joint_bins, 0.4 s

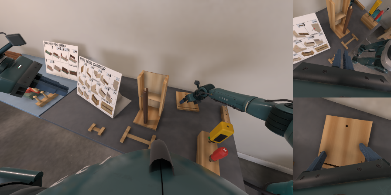R joints 69 32 -96 56 -100 40 9, 646 -243 30, 43 16 -89, 34 -94 0, 105. L joints 89 101 -72 125 124 -73 139, 340 314 356, 28 -57 -77, -91 -42 -2, 9. Torso joints 480. Base. Head 6 46. Camera 108 9 590, 70 7 -72, 10 -100 0

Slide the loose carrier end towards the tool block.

126 131 137 126 153 141 60 243 128 128 128 128 128 128 128 22 128 128 128 128 128 128
